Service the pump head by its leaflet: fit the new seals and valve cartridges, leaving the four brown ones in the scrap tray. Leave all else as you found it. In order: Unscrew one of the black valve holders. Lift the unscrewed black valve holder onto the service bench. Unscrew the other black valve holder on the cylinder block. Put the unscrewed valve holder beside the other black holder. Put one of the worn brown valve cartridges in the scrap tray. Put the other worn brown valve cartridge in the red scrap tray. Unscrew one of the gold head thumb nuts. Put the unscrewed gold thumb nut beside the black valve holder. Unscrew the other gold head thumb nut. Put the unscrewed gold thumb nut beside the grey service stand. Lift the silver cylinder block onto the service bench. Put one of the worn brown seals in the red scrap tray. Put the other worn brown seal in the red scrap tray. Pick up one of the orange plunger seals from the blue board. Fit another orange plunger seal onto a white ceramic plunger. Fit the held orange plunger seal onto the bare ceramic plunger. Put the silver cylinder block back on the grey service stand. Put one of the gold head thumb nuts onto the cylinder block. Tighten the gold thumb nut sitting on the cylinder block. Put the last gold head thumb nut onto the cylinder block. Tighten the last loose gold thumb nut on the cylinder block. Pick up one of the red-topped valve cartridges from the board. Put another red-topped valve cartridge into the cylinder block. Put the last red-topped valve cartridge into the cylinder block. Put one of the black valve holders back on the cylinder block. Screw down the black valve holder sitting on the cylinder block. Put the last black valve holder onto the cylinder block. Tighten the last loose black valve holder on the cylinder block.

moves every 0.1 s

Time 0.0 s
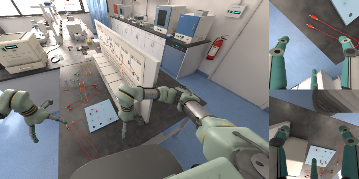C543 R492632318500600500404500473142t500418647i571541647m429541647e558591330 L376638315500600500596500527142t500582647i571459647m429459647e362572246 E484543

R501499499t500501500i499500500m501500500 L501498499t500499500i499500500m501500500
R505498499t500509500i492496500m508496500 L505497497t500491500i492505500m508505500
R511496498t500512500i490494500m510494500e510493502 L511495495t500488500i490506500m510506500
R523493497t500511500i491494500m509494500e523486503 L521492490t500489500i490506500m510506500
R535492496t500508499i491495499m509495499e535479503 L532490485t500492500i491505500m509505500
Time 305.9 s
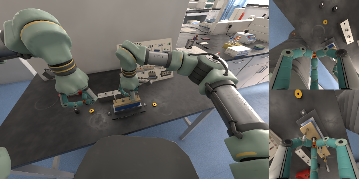C545 R494601335500600500431500427011t500487632i512507632m488507632e563549321 L452578307499600500477500597011t500514632i511494632m487494632e384532299 E503545

R501506499
R502508499
R501509499
R501509500i499499500m503499498
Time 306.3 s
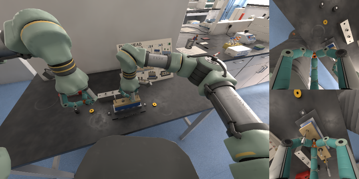C545 R494604335500600500431500427011t500487632i512507632m488507632e563551321 L452577307499600500477500597011t500514632i511494632m487494632e384532299 E503545

R501508500
R501507500e499509501
R501505499e498509500
hold
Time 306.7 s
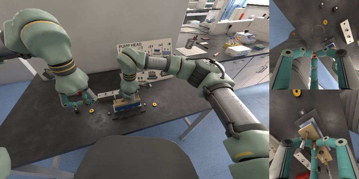C545 R494607336501600500431500427011t500487632i513507633m489507632e563554321 L452577307499600500477500597011t500514632i511494632m487494632e384532299 E503545

hold
hold
hold
Rm501499499 Lm502500499
Rt500501500i499500500m501500500
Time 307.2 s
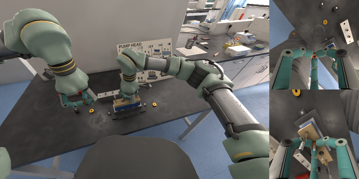C545 R494607336501600500431500427011t500487632i513507633m489507632e563554321 L452577307499600500477500597011t500514632i511494632m487494632e384532299 E503545

Rt500498500i501501500m499501500
Rt500497500i503502500m497502500
Rt500495500i504502500m496502500
Rt500495500i505503500m495502500
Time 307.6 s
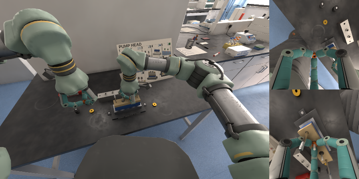C545 R494607336501600500431500427017t500484632i515508633m486509632e563554321 L452577307499600500477500597011t500514632i511494632m488493632e384532299 E503545

Rt500496500i503502500
hold
hold
hold
R501495499
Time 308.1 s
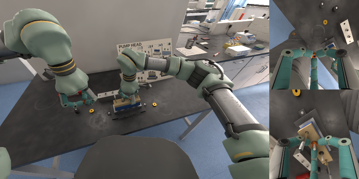C545 R494607336501600500431500427024t500480632i518510633m483510632e563554321 L452577307499600500477500597011t500514632i511494632m488493632e384532299 E503545

R501487498
R501474498 L501495499
R501461499 L501487499
R503448497 L506485503
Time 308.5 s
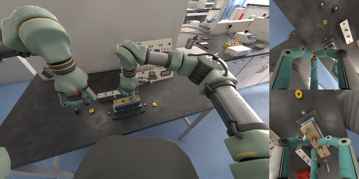C545 R494599336500600500431500427024t500480632i518510633m483510632e563550321 L452576307500600500477500597011t500514632i511494632m488493632e384532298 E503545

R506436493 L514490509500499500500
R519437485 L525502518
R538447476 L536515526500498500500
R556464469 L544524532
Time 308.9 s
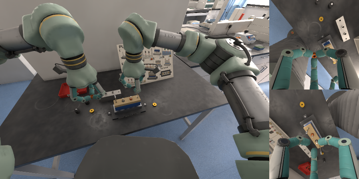C545 R499582332500600500431501427024t500480632i518510633m483510632e567536319 L458576312500600499476500597011t500514632i511494632m488493632e391531304 E503545

R567479464 L549528535500498500500
R572489462 L551530537501498500500
R573494460e569507476 L551531537501498500500
R572497460 L546532534501498500500
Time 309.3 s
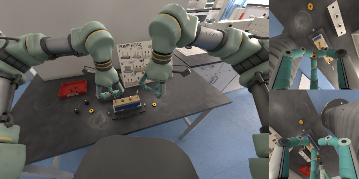C545 R523576319500600501431501427024t500480632i518510633m483510632e588535312 L475587326499600499473501596011t500514632i511494632m488493632e405536315 E503545

R571498459 L539533529
R568498460 L528531521
R563497463 L516528511501499500500i499501499m502502498
R555498467 L507521503
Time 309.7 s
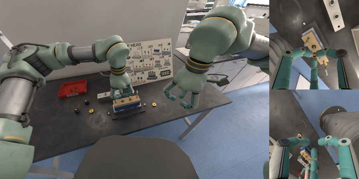C545 R545576307500600501431500427024t500480632i518510633m483510632e609537301 L484597332499600499472500596011t500514632i512494632m488493632e415542320 E503545

R545499473
R532500481
R518500489 L499501499
hold
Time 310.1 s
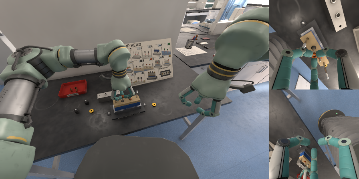C545 R555576302500600500431500427024t500480632i518510633m483510632e621538290 L484600333499600500472500596011t500514632i512494632m488493632e415544321 E503545

hold
hold
hold
hold
Li499502499m501501500
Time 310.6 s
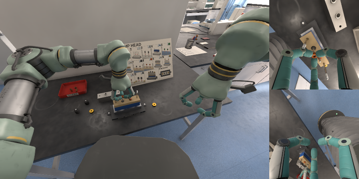C545 R556577302500600500431500427024t500480632i518510633m483510632e621538290 L484600333499600500472500596011t500514632i512494632m488493632e415544321 E503545

R498499499
L498499499
hold
hold
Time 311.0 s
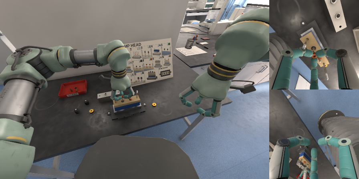C545 R555577302500600500431500427024t500480632i518510633m483510632e621538290 L484600333499600500472500596011t500514632i512494632m488493632e415544321 E503545

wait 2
L499500498
L498501497
L499502497
L499503498
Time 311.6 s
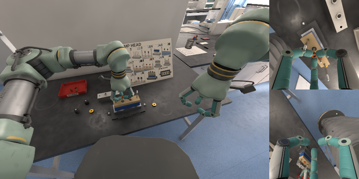C545 R555577302500600500431500427024t500480632i518510633m483510632e621538290 L484600332499600500472500596011t500514632i512494632m488493632e415545321 E503545

hold
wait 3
L499499499
L499500499
L499502499
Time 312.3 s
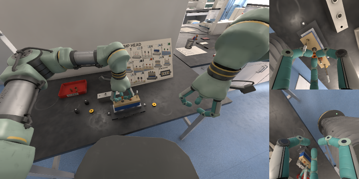C545 R555577302500600500431500427024t500480632i518510633m483510632e621538290 L484601332499600500472500596011t500514632i512494632m488493632e415545321 E503545

L499503499
L499505499
L499506499
L499508499i498500499
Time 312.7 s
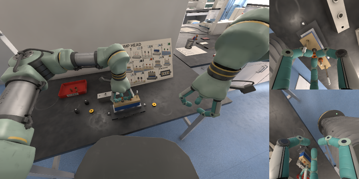C545 R555577302500600500431500427024t500480632i518510633m483510632e621538290 L483603332499600500472500596011t500514632i512494632m488493632e414546321 E503545

L499509499
L499509499
L499508499
L499507499
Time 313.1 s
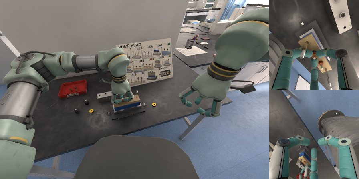C545 R555577302500600500431500427024t500480632i518510633m483510632e621538290 L483606332499600500472500596011t500514632i511493632m488493632e414548321 E503545

L499505499
L500503499
hold
hold
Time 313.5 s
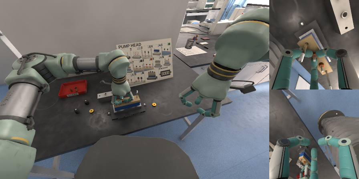C545 R555577302500600500431500427024t500480632i518510633m483510632e621538290 L483608332499600500472500596011t500514632i511493632m488493632e414550321 E503545

hold
Lt500499500i499501500
Lt500500501i500500501m500500501
Lt500502500i501499500m499499500
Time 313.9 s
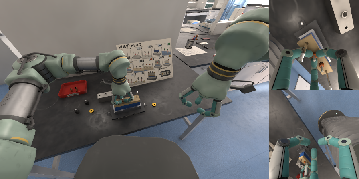C545 R555577302500600500431500427024t500480632i518510633m483510632e621538290 L483608332499600500472500596012t500514633i512493633m488493632e414550321 E503545

Lt500503500i503498500m497498500
Lt500505500i504498500m496498500
Lt500509501i508495500m492495500
Lt500519500i517490500m484490500
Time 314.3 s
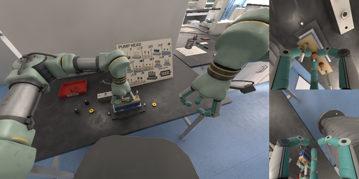C545 R555577302500600500431500427024t500480632i518510633m483510632e621538290 L483608332499600500472500596024t500520632i517490632m483490632e414550321 E503545

Lt500523506i527484510m474485511
Lt500536513i526485514m472484514
Lt500527512i528484513m465480513
Lt500521507i535480507m461478506
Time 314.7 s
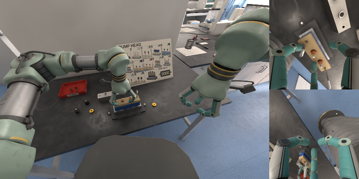C545 R555577302500600500431500427024t500480632i518510633m483510632e621538291 L484605333500600501472499596074t500554644i534480642m465479642e414548322 E503545

Li539478502m461478501
Lt500503501i534481499m472484498
Lt500502501i522486499m503501501
Li493504500m514508502
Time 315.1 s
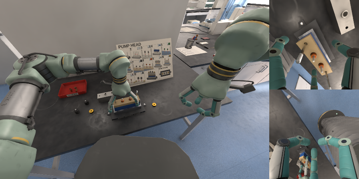C545 R555577302500600500431500427024t500480632i518510633m483510632e621538290 L483608332499600499472500596132t500563647i571459644m433461645e415550321 E503545

L499497498501500499500t500501500i485508502m515509502
Li486508502
hold
hold
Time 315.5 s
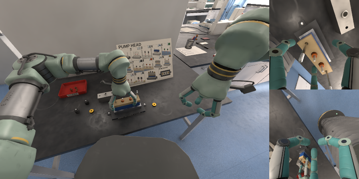C545 R555577302500600500431500427024t500480632i518510633m483510632e621538290 L483608332499600500472500596112t500563647i556468647m444468646e414550321 E503545

L499499500
hold
hold
L499494499
L500486499
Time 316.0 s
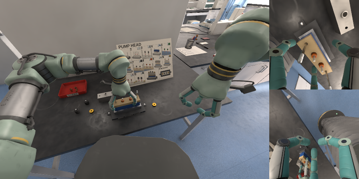C545 R555577302500600500431500427024t500480632i518510633m483510632e621538290 L483608332499600500472500596111t500563646i555468647m444468646e414550321 E503545

L499473500
L498460501
L488462509
L471478525
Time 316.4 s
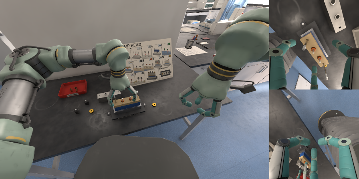C545 R555577302500600500431500427024t500480632i518510633m483510632e621538290 L483598333499600500472500596111t500563646i555468647m444468646e414543320 E503545

L454499540
L444516551
L445526550
L452533542
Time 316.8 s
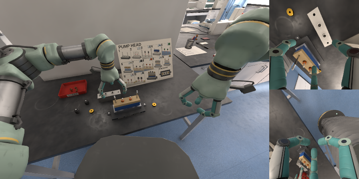C545 R555577302500600500431500427024t500480632i518510633m483510632e621538290 L468600348500600499472501596111t500563646i555468647m444468646e405543316 E503545

L466535529
L481535516
L492528506
hold
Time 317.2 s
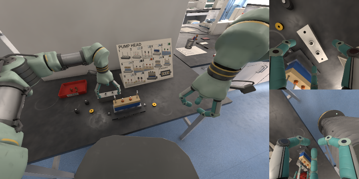C545 R555577302500600500431500427024t500480632i518510633m483510632e621538290 L459611355499600499472501596111t500563646i555468647m444468646e401549315 E503545

L499507499
L500501499
hold
hold
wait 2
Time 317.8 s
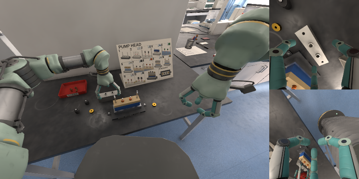C545 R555577302500600500431500427024t500480632i518510633m483510632e621538290 L459613355499600500472500596111t500563646i555468647m444468646e401551315 E503545

Lt500501500i501500500
Lt500506501i504497501m496497501
Lt500513501i510494501m490494501
Lt500515501i513492500m487492501
Lt500512499i511494499m489494499
Lt500507499m494496499
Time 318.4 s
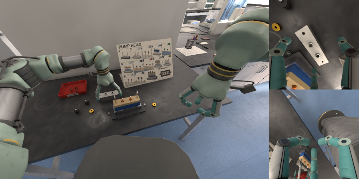C545 R555577302500600500431500427024t500480632i518510633m483510632e621538290 L459613355499600500472500596142t500579647i568460647m431460647e401551315 E503545

hold
hold
hold
L500499498504500501500t500489500i492504500m508505500
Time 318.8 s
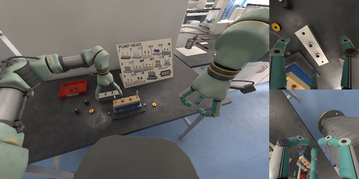C545 R555577302500600500431500427024t500480632i518510633m483510632e621538290 L459613355499600500472500596142t500582647i571459647m429459646e401551315 E503545

L500499498509500502500t500487500i489506500m511507500
L500501497512500503500t500489500i490506500m510506500
L499503497513500504500t500492500i491505500m509505500
L499507497t500494500i496502500m504502500
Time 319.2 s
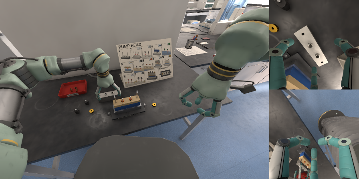C545 R555577302500600500431500427024t500480632i518510633m483510632e621538290 L459614355497600509472491596123t500569647i560465647m440465647e400551314 E503545

L499511498t500495500i496502500m504502500
L499515499t500502501i494504501m507504501
L499517499t500488501i476514499m524514499
L500516498t500499500i499501500m502501500
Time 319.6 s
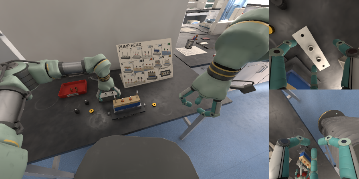C545 R555577302500600500431500427024t500480632i518510633m483510632e621538290 L459618355495599514472485595110t500566648i554469647m447469647e399553314 E503545

L500513498t500484499i484509499m516509499
L500509499501500500500t500505498i514493499m486493499
L500507499t500505499i510495499m489494499
Li514492499m485492499
